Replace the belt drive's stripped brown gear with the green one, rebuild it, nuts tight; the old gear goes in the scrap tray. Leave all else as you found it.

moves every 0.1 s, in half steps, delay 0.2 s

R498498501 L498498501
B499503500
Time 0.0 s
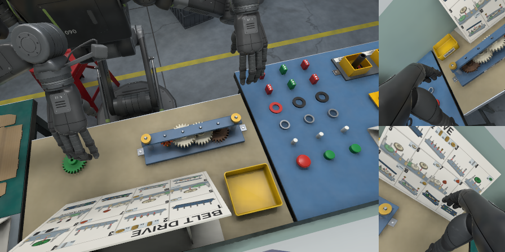C562 R437622309500600501520501402096t515488623i521606624m504606625r487607622l472604602e357597322 L532624362500600500481500598096t515512623i521394624m504394625r487393622l472396602e536634437

B497511501
B495522502
B492533504
B489543505
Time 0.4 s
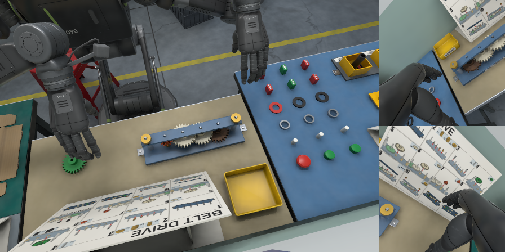C562 R441622311501600501520501402096t515488623i521606624m504606625r487607622l472604602e362597323 L535624364501600500480500598096t515512623i521394624m504394625r487393622l472396602e540634439

B487551505
B486555505
L500498503 B486557506
B486557506
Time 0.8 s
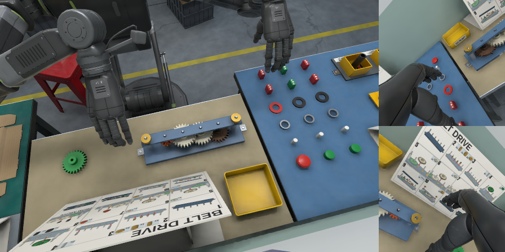C562 R463622321500600501521501402096t515488623i521606624m504606625r487607622l472604602e382597332 L556624376500600500479500598096t515512623i521394624m504394625r487393622l472396602e558634450

B486556505
R496498501 B487551505
B488545505
B491536504
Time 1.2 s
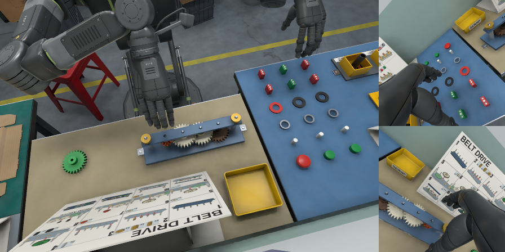C562 R486622332500600501523501403096t515488623i521606624m504606625r487607622l472604602e405597342 L579624389500600500477500597096t515512623i521394624m504394625r487393622l472396602e580634463

B494525502
B497514501
hold
hold
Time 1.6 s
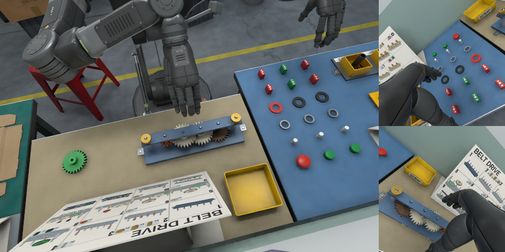C562 R498622338500600501524501403096t515488623i521606624m504606625r487607622l472604602e416597347 L590624396500600500477500597096t515512623i521394624m504394625r487393622l472396602e591634470

hold
hold
hold
hold
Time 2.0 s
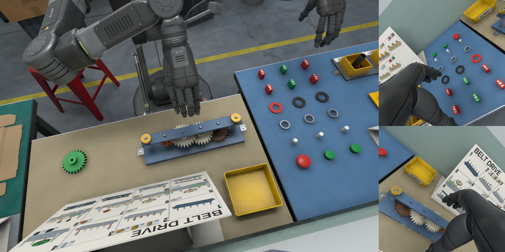C562 R497622338500600501524501403096t515488623i521606624m504606625r487607622l472604602e417597347 L589624395500600500477500597096t515512623i521394624m504394625r487393622l472396602e590634470

hold
hold
hold
Li501500500r500507501l500501500
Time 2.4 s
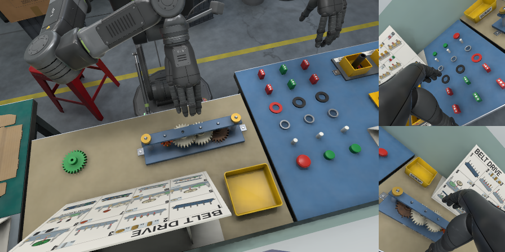C562 R498622338500600501524501403096t515488623i521606624m504606625r487607622l472604602e417597347 L590624395500600500477500597096t515512623i521394624m504394625r487393622l472396602e590634470

Li502500500m501500500r500533498l502518507
Lm502500500r502561474l505549500
Li502500500r502555453l507562474
Lr504531452l505544455
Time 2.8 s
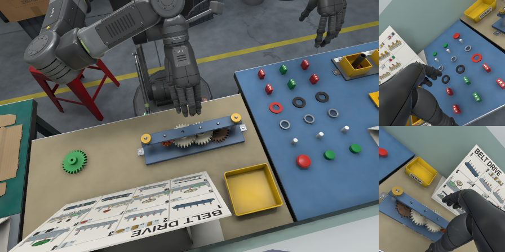C562 R498622338500600501524501403096t515488623i521606624m504606625r487607622l472604602e417597347 L590624395500600500477500597096t515512623i522395624m505394625r487415622l473406607e590634470

Lr502506471l503515461
Lr500501488l501501480
Lr500500495l501500493
Lr500500497l501500496
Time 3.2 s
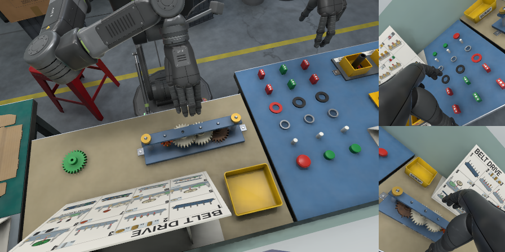C562 R498622338500600501524501403096t515488623i521606624m504606625r487607622l472604602e417597347 L590624395500600500477500597096t515512623i524395624m506394625r490460569l478461563e590634470

Ri501500500r500494501l500499500
Ri502500500m501500500r500467498l502482507
Rm502500500r502438474l505451500
Ri502500500r502445453l507438474
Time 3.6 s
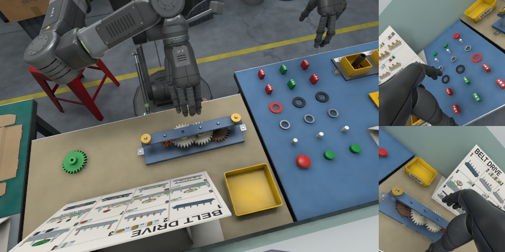C562 R498622338500600501524501403096t515488623i522605624m504606625r487596623l472600604e417597347 L590624395500600500477500597096t515512623i524395624m506394625r490460566l479461560e590634470

Rr503469452l505456455
Rl503484459
Rr500499491
hold
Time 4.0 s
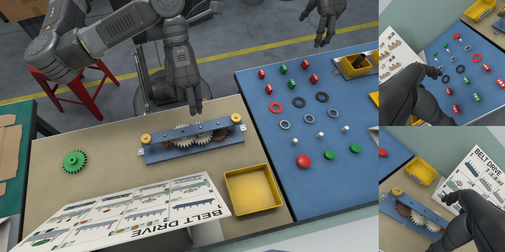C562 R498622338500600501524501403096t515488623i524605624m506606625r490540575l478538572e417597347 L590624395500600500477500597096t515512623i524395624m506394625r490460566l479461560e590634470

Rr501500498 Le498508494
Rl500500498 Le496520478
Rr500500498 Le491530462
R498498501r500501497 Le490534455
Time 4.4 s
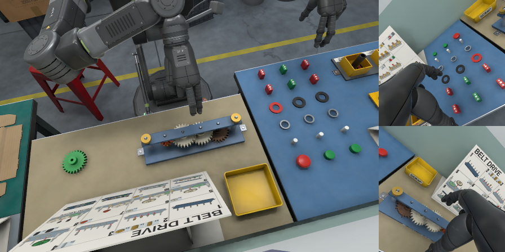C562 R498622338500600501524501403096t515488623i524605624m506606625r490540569l479539561e417597347 L590624395500600500477500597096t515512623i524395624m506394625r490460566l479461560e590635468

Le488530456
hold
hold
hold
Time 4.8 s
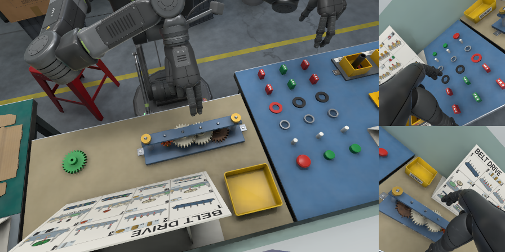C562 R498622338500600501524501403096t515488623i524605624m506606625r490540566l478539559e417597347 L590624395500600500477500597096t515512623i524395624m506394625r490460566l479461560e588640461

R475506487500508500500t500503501i500494501m500497500e476486498 L476500478500504500500t500497501i500506501m500503500e509484508
R449516471500516500500t500508501i500489501m500492500e450470498 L452504451500508500500t500492501i500511501m500508500e521460517
R423524456500524500500t500512501i500486501m500488500e424456501 L429506428500514500500t500488501i500514501m500512500e528442506
R411526450499528498500t500512500i500488500m500488500e422466505 L416506418500516500500t500488500i500512500m500512500
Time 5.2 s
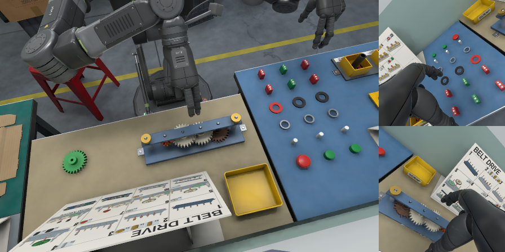C562 R494624335500600501519501402095t515491624i524599625m506603625r490540566l478539559e412594347 L586625391500600500479500598095t515509624i524401625m506397625r490460566l479461560e590637462

R411524448499528498500t500511500i500489500m500488500e428488505 L416506415497516500500t500489500i500511500m500512500
R414526448500528500500t500512500i500489500m500488500 L419508416497514500500t500488500i500511500m500512500e517458441
R424526451500530500500t500514500i500490500m500488500 L418508414497514502500t500486500i500510500m500512500e500490409
R428530452500534500500t500505500i500495500m501494500 L412508409497516502500t500495500i500505500m500506500e483516381
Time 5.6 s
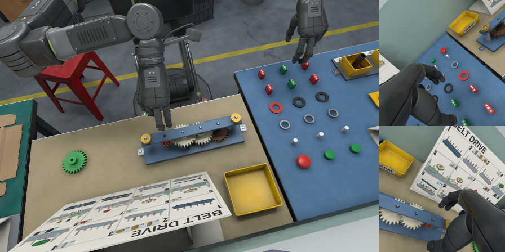C562 R477629325501600500500500400065t515506624i524584626m506587625r490540566l478539559e397591348 L570627375501600501489499599065t515494624i524416626m506413625r490460566l479461560e595624456

R440540458500530500500t500504500i500497500m501495500 L408508407498518501500t500496500i500503500m500505500e471526371
R453554468500524500500t500499500m500499500 L409508409497516500500t500502500i500501500m501500500
R472556484500516500500t500512499i499493499m500494499r500500498l501500499 L408508412497516500500t500492499i500505499m500504499r500500499
R486550495t500503500i500499500m500498500r499500500l501500500 L406512416497516500500t500499500i500501500m500501500r499500500
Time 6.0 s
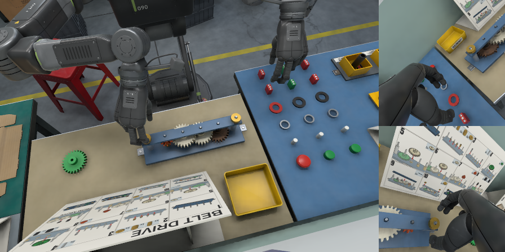C562 R465638316501600501480501402050t515513624i524578626m507579625r490540566l478539559e391595349 L553629357500600501500499600051t515487624i524422626m506420625r490460566l479461560e591628431

R497530502t500509499i500496499m500495499r500500499 L406512416497518500500t500496500i500502500m500503500r499500500
R500514503t500497500i500503500m500501500r500500501l500500501 L411514415497520500500t500501500i500498500m500501500r500500501
L427530425498522501500
L449552444500522500500
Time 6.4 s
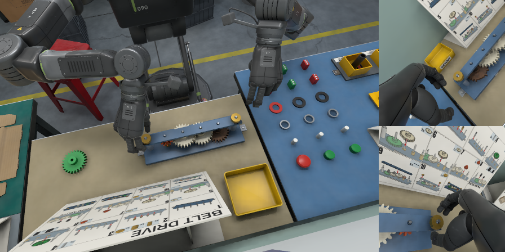C562 R464645316501600500477501403039t515521624i524574625m506575625r490540565l479539559e390599349 L536632339500600500512500599045t515483624i524424625m506423625r490460566l479461559e579631411

L471560469498516501500
L489554489
L498534501
hold
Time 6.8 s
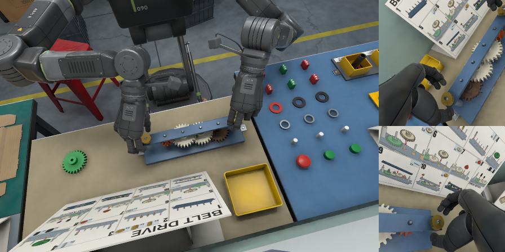C562 R464645315501600500477501403045t515517624i523577625m506577625r490540566l479539560e390599349 L528642331500600501523499597046t515484624i524423625m506423625r490460566l479461559e574635407

L500500503499500498500
hold
hold
hold
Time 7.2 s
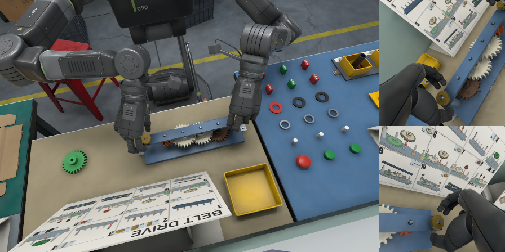C562 R464645316501600500477501403045t515517624i523577625m506577625r490540566l479539560e390599349 L528645331500600500523500597046t515484624i524423625m506423625r490460566l479461559e574637409

hold
R498496504 L500496503
hold
hold
L498496501
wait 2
R501498502t500504500i500496500m500496500 L500498503t500496500i500504500m500504500
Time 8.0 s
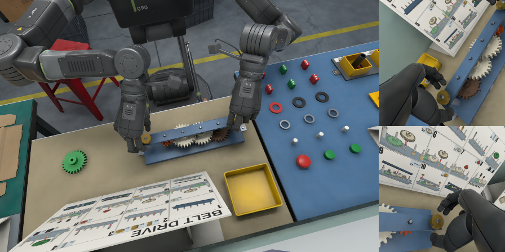C562 R464645316501600500477501403045t515517624i523577625m506577625r490540566l479539560e390599349 L528645331500600500523500597046t515484624i524423625m506423625r490460566l479461559e574637409

Rt500510500i500491500m500491500 L501498504t500490500i500510500m500509500
R501500502t500512500i500489500m500489500 Lt500488500i500512500m500511500
Rt500511500i500489500m500489500 L501498502t500490500i500511500m500511500
Rt500501500i500499500m500499500 Lt500492500i500505500m500501500
Rt501505498i500498499m500500499r500500498l500501499 L500498503t500501500i499500500m500498500
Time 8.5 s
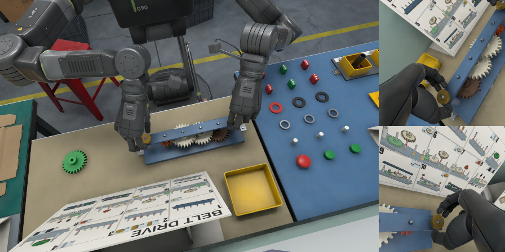C562 R464645316501600500477501403029t515525624i523569625m506569625r490540566l479539560e390599349 L529645332500600500523500597030t515476624i524431625m506431625r490460566l479461559e575637409

R500498503t501512496i499495498m500497498r500500497l501500497 Lt500496498i499502499m500504498r500500499
R500498503500492500500t502516496i499493498m499494498 L500498503500492500500t501490497i499506498m500508497r500500497l500500497
R500498500500454500500i499493498r500500497l501500497 L501498502500454500500t501489497m500508498l501500497
R498498501500412500500t501513497i499492498r500500497l501500497 L500498503500412500500t501489497i499507498m500508498r500500497
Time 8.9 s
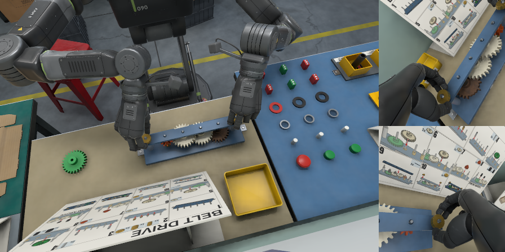C562 R464645316501600501477501403023t515528623i524567625m506566624r490540564l479539558e390599349 L529645332500600500523500597024t515472624i524435625m506432625r490460566l479461559e575637409

R498498501499388498500t501511497 L500496503500388500500t500491498i499506499m500507498r500500497l501499497
R500498503499388498500t501513497r500500497l500500498 L498496501500388500500i499507498m499508497e445496442
R500496503499424498500t501514496i499490498m500495499l500500498 L500496503500424500500t500489497m499510497r500500497
Rt501515495m500494498r500500497 L501498504500466497500t501487496i498509497r500500497l500500498
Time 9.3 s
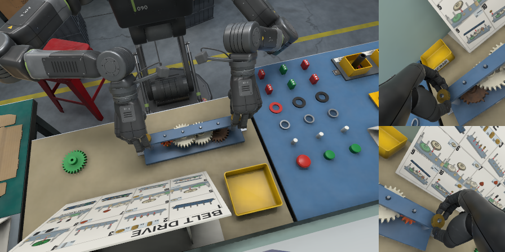C562 R464645316500600501534501406022t515529624i523567625m505565624r491540561l480539555e375600354 L529645331500600500466500594022t516470623i524435625m507432625r490460562l479460555e567638401

Rt501513497m501495499l500501498 L502498506m500511496l500500498
Rt501510498i499491498m501497499r499501498 Lr500499497l500500498
Ll500499498
Rl500501499 L500498503500500500500
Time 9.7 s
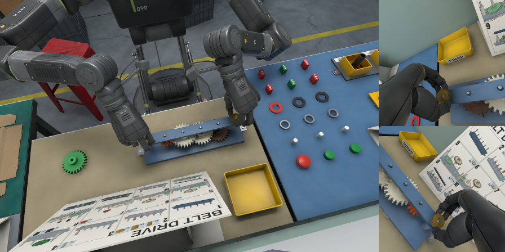C562 R463645316500600500555500417022t515529624i524567626m506564625r491540558l479540552e372600355 L529645331500600499444501583021t516470623i524436625m506432625r490460559l479460553e564637399

Rt501511497i499492498m500496498r500501499
Lr499499499l500499499
hold
Rr500502499l500501500 L500498503500500500500
Lr500498499
